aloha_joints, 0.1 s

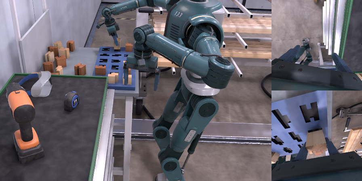R joints 74 70 -89 81 -88 95 13, 385 -475 78, -34 2 -94, -4 -100 0, 53. L joints 109 88 -96 133 -81 99 -64, 300 340 233, 0 0 -100, 94 -34 0, 110. Torso joints 460. Base. Camera 408 1358 825, -7 -85 -52, -100 6 4
[1.899, 1.538, -1.678, 2.323, -1.411, 1.722, -1.126, 1.00, 1.294, 1.229, -1.558, 1.415, -1.544, 1.651, 0.226, 0.49, 0.460, 0.000, 0.000, 0.000]

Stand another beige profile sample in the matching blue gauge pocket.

[1.899, 1.538, -1.678, 2.323, -1.411, 1.722, -1.126, 1.00, 1.277, 1.230, -1.561, 1.412, -1.542, 1.630, 0.238, 0.44, 0.460, 0.000, 0.000, 0.000]
